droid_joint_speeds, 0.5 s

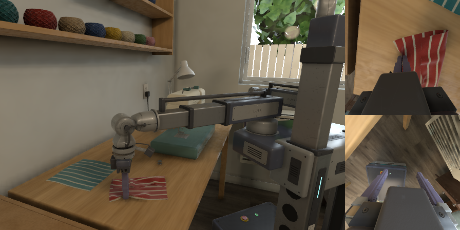R joints 0 2 8 0 -90 0, 459 -171 14, 0 0 -100, 0 -100 0, 80. L joints 95 137 97 0 -90 -23, -10 802 13, 0 0 -100, 95 -30 0, 2. Torso joints 512. Camera -635 917 436, 89 -39 -24, -40 -92 2

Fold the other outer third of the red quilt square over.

[0.00, 0.000, 0.000, 0.00, 0.00, 0.00, 0.00, -0.20, -0.025, -0.024, -0.47, 0.13, 0.14, 1.00, 0.000]
